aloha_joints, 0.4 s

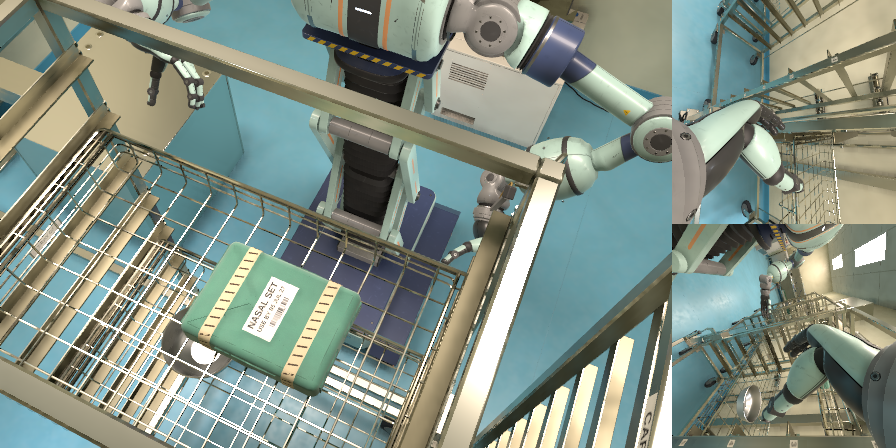R joints -13 46 40 136 -70 84 101, 352 -297 1149, 59 28 -76, -18 96 22, 93, tips 15 -7 124, 21 101 125, 4 101 126, -12 101 121. L joints 23 79 -92 130 -51 -70 -120, 376 339 943, 90 -43 -6, -32 -75 58, 82, tips 15 2 124, 21 -96 125, 4 -95 125, -13 -96 122. Torso joints 514. Camera 938 327 2044, -45 -21 -87, -42 91 0
[0.393, 1.384, -1.613, 2.268, -0.883, -1.221, -2.091, 0.86, 0.015, 0.002, 0.124, 0.021, -0.096, 0.125, 0.004, -0.095, 0.125, -0.013, -0.096, 0.122, -0.222, 0.804, 0.698, 2.367, -1.214, 1.465, 1.765, 0.97, 0.015, -0.007, 0.124, 0.021, 0.101, 0.125, 0.004, 0.101, 0.126, -0.012, 0.101, 0.121, 0.514]

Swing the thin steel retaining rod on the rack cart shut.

[0.388, 1.360, -1.616, 2.265, -0.862, -1.387, -2.374, 0.86, 0.015, 0.002, 0.124, 0.021, -0.096, 0.125, 0.004, -0.095, 0.125, -0.013, -0.096, 0.122, -0.222, 0.804, 0.698, 2.367, -1.214, 1.465, 1.765, 0.97, 0.015, -0.007, 0.124, 0.021, 0.100, 0.125, 0.004, 0.101, 0.125, -0.012, 0.102, 0.121, 0.514]
